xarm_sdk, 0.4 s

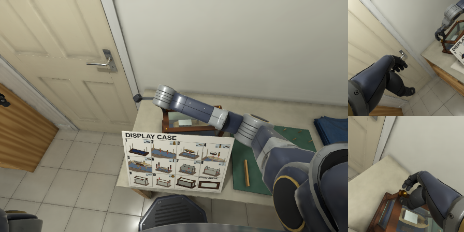R 547 -29 983, 0 0 -100, 99 -15 0, 25, tips 15 26 124, 24 67 125, 6 67 125, -10 40 66, -22 39 60. L 377 414 1259, 18 -11 -98, -85 49 -21, 66, tips 15 -6 125, 21 -87 125, 4 -87 125, -12 -88 122, -27 -89 109. Base. Head -9 56. Camera 103 -7 1576, 54 -8 -83, -15 -99 0
right.set_servo_cartesian([547.2, -29.0, 982.7, 180.0, 0.1, 81.5])
right.set_gripper_position(224)
right.move_thumb(15.0, 26.5, 123.9)
right.move_index(23.9, 67.0, 125.5)
right.move_middle(6.1, 66.6, 125.2)
right.move_ring(-9.9, 40.3, 65.8)
right.move_little(-21.7, 39.1, 59.9)
left.set_servo_cartesian([377.4, 413.6, 1258.5, -167.9, -0.2, -120.0])
left.set_gripper_position(583)
left.move_thumb(15.2, -6.4, 124.8)
left.move_index(21.5, -87.2, 125.4)
left.move_middle(4.1, -87.4, 125.4)
left.move_ring(-12.4, -87.7, 121.6)
left.move_little(-27.1, -88.7, 109.3)
base.move(0.0, 0.0, 0.0)
head.move(-8.5, 56.5)

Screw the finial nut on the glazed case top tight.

right.set_servo_cartesian([544.1, -31.0, 984.5, 180.1, 0.0, 126.8])
right.move_thumb(15.1, 26.1, 124.3)
right.move_index(23.8, 67.1, 125.5)
right.move_middle(6.2, 66.6, 125.2)
right.move_ring(-9.9, 40.4, 65.4)
right.move_little(-21.5, 39.1, 60.0)
left.set_servo_cartesian([377.0, 411.9, 1259.3, -168.0, -0.1, -120.0])
left.move_index(21.5, -87.0, 125.4)
left.move_middle(4.1, -87.7, 125.3)
left.move_ring(-12.1, -88.1, 121.6)
left.move_little(-27.5, -89.7, 109.0)
